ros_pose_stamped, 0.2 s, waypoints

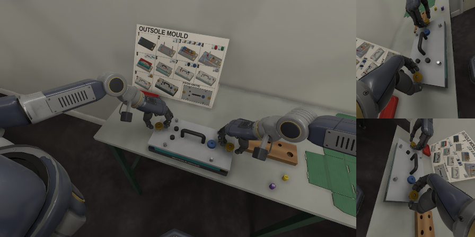R 462 -35 79, 0 -1 -100, 38 92 -1, 38, tips 15 21 124, 24 73 126, 6 73 125, -10 40 66, -21 39 60. L 462 235 80, 0 0 -100, -55 84 0, 38, tips 15 -20 124, 24 -73 125, 6 -74 125, -10 -40 66, -21 -39 60. Base. Camera 106 27 606, 60 22 -77, 34 -94 0
right_pose: {position: {x: 0.4617, y: -0.0354, z: 0.0791}, orientation: {x: 0.195, y: 0.981, z: -0.003, w: 0.000}}
right_gripper: {position: 0.0376}
right_thumb: {thumb_x: 0.0153, thumb_y: 0.0205, thumb_z: 0.1245}
right_index: {index_x: 0.0235, index_y: 0.0733, index_z: 0.1255}
right_middle: {middle_x: 0.0064, middle_y: 0.0731, middle_z: 0.1251}
right_ring: {ring_x: -0.0097, ring_y: 0.0404, ring_z: 0.0657}
right_little: {little_x: -0.0213, little_y: 0.0392, little_z: 0.0598}
left_pose: {position: {x: 0.4616, y: 0.2351, z: 0.0795}, orientation: {x: -0.285, y: 0.959, z: 0.000, w: 0.001}}
left_gripper: {position: 0.0383}
left_thumb: {thumb_x: 0.0148, thumb_y: -0.0200, thumb_z: 0.1245}
left_index: {index_x: 0.0242, index_y: -0.0731, index_z: 0.1254}
left_middle: {middle_x: 0.0059, middle_y: -0.0736, middle_z: 0.1252}
left_ring: {ring_x: -0.0098, ring_y: -0.0399, ring_z: 0.0661}
left_little: {little_x: -0.0210, little_y: -0.0389, little_z: 0.0596}
base: {forward: 0.0000, left: 0.0000, turn_left: 0.000}

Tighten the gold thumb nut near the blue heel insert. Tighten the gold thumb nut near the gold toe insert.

right_pose: {position: {x: 0.4617, y: -0.0354, z: 0.0786}, orientation: {x: 0.096, y: 0.995, z: -0.003, w: 0.000}}
right_gripper: {position: 0.0375}
right_thumb: {thumb_x: 0.0152, thumb_y: 0.0207, thumb_z: 0.1245}
right_index: {index_x: 0.0235, index_y: 0.0727, index_z: 0.1257}
right_ring: {ring_x: -0.0097, ring_y: 0.0404, ring_z: 0.0650}
right_little: {little_x: -0.0212, little_y: 0.0386, little_z: 0.0595}
left_pose: {position: {x: 0.4605, y: 0.2348, z: 0.0789}, orientation: {x: -0.379, y: 0.925, z: 0.000, w: 0.000}}
left_gripper: {position: 0.0387}
left_thumb: {thumb_x: 0.0147, thumb_y: -0.0193, thumb_z: 0.1244}
left_middle: {middle_x: 0.0059, middle_y: -0.0740, middle_z: 0.1252}
left_ring: {ring_x: -0.0098, ring_y: -0.0398, ring_z: 0.0661}
left_little: {little_x: -0.0215, little_y: -0.0391, little_z: 0.0589}
